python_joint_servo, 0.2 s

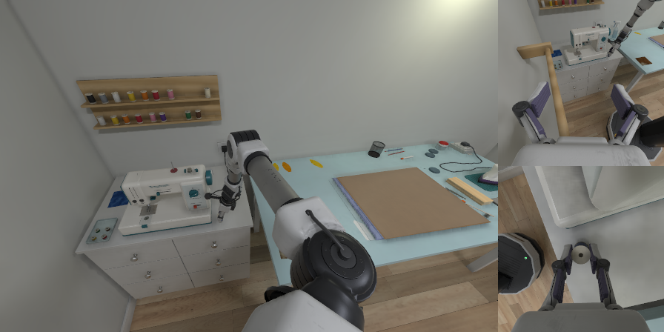R joints 96 34 78 62 -17 -124, 561 -470 39, 29 17 -94, 50 -86 0, 27. L joints 170 70 108 3 -45 86, 514 356 501, 41 -84 -35, -91 -42 -4, 96. Torso joints 780. Camera 105 -70 844, 44 -64 -63, -82 -57 0
right.servo_j([1.679, 0.587, 1.365, 1.079, -0.289, -2.158])
right.gripper.move(0.027)
left.servo_j([2.968, 1.217, 1.882, 0.056, -0.778, 1.495])
left.gripper.move(0.096)
torso.move(0.780)

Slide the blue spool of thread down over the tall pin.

right.servo_j([1.756, 0.614, 1.427, 0.971, -0.257, -2.082])
right.gripper.move(0.019)
left.servo_j([2.970, 1.219, 1.882, 0.053, -0.778, 1.497])
